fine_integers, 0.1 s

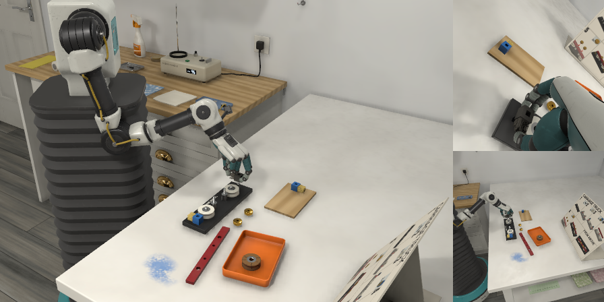R 452 -273 63, 0 0 -100, 82 -58 0, 36, tips 15 20 124, 24 72 125, 7 72 125, -10 43 55, -22 41 50. Base. Camera 364 -1542 825, 4 88 -47, 100 -4 1
45214,-27263,6287,-27898,-14443,-13,3647,1511,2017,12394,2371,7169,12536,653,7158,12521,-1006,4321,5546,-2169,4145,5047,0,0,0

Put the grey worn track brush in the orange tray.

45994,-29090,7650,-27827,-14561,-16,2156,1594,3238,12154,2340,6532,12422,620,6576,12352,-1020,4352,5521,-2099,4058,5110,18,-5,3
